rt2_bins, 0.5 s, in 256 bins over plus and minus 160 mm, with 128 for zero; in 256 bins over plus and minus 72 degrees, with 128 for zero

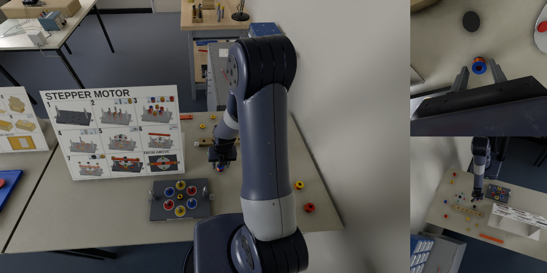R 398 58 33, -1 -1 -100, 0 -100 1, 47. Base. Head -3 53. Camera 15 149 758, 60 -4 -80, -6 -100 0

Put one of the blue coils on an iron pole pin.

0 128 127 123 129 128 128 200 128 128 128 128 128
